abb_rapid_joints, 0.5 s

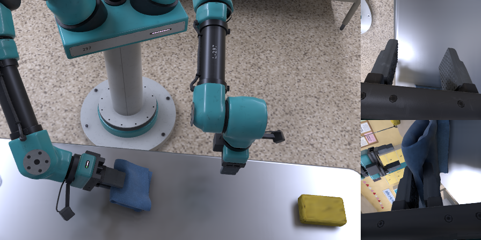R joints 9 46 74 62 53 -24, 762 -210 971, 43 82 -37, -17 -33 -93, 11. L joints -19 63 46 -19 78 -91, 806 61 993, 0 0 -100, 91 -42 0, 59. Camera 1102 -242 1795, -46 24 -85, 37 93 7
T_ROB_R: MoveAbsJ [8.7,46.4,74.4,62.0,52.6,-24.2], vmax, fine, tool0;
T_ROB_R: g_MoveTo 10.6;
T_ROB_L: MoveAbsJ [-18.9,63.5,45.7,-19.2,78.2,-91.0], vmax, fine, tool0;
T_ROB_L: g_MoveTo 58.7;

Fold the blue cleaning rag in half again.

T_ROB_R: MoveAbsJ [8.2,46.2,74.0,63.6,53.4,-24.2], vmax, fine, tool0;
T_ROB_R: g_MoveTo 8.2;
